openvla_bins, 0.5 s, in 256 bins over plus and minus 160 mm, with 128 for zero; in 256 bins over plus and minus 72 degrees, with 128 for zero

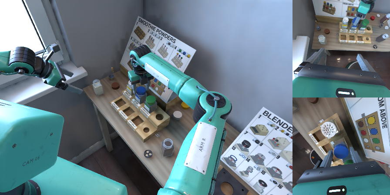R -26 -39 937, -2 66 75, 92 -28 27, 57. L -305 -64 791, 51 28 81, 53 64 -55, 110. Base. Camera 1624, 2 -66 -75

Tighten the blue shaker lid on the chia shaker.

128 128 128 128 128 128 111 128 128 128 128 128 128 255 128 128 128
